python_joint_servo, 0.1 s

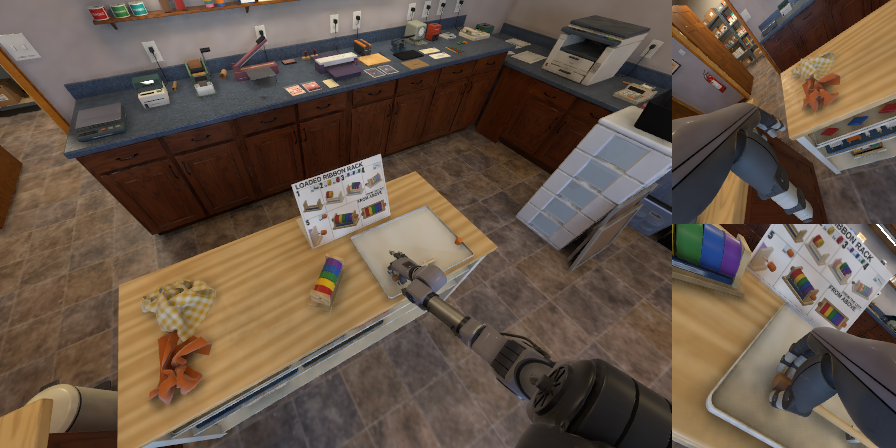R joints -9 29 71 23 -25 12, 390 -527 21, 5 -2 -100, 96 -26 6, 27, tips 15 27 125, 22 69 126, 5 69 127, -20 145 97, -44 122 86. L joints -35 50 127 19 -50 37, 352 400 224, 0 0 -100, -100 0 0, 96, tips 15 12 123, 26 -105 124, 5 -106 125, -16 -106 122, -40 -102 103. Torso joints 599. Base. Head -42 52. Camera 216 -50 946, 46 -41 -79, -67 -74 0
right.servo_j([-0.164, 0.500, 1.243, 0.395, -0.429, 0.215])
right.gripper.move(0.027)
right.move_thumb(0.015, 0.027, 0.125)
right.move_index(0.022, 0.069, 0.126)
right.move_middle(0.005, 0.069, 0.127)
right.move_ring(-0.020, 0.145, 0.097)
right.move_little(-0.044, 0.122, 0.086)
left.servo_j([-0.603, 0.881, 2.209, 0.325, -0.873, 0.642])
left.gripper.move(0.096)
left.move_thumb(0.015, 0.012, 0.123)
left.move_index(0.026, -0.105, 0.124)
left.move_middle(0.005, -0.106, 0.125)
left.move_ring(-0.016, -0.106, 0.122)
left.move_little(-0.040, -0.102, 0.103)
torso.move(0.599)
base.move(0.000, 0.000, 0.000)
head.move(-0.733, 0.908)

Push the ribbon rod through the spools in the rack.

right.gripper.move(0.018)
right.move_thumb(0.015, 0.030, 0.125)
right.move_index(0.021, 0.062, 0.126)
right.move_middle(0.005, 0.060, 0.126)
right.move_ring(-0.020, 0.146, 0.096)
right.move_little(-0.044, 0.122, 0.085)
left.servo_j([-0.603, 0.880, 2.209, 0.325, -0.874, 0.641])
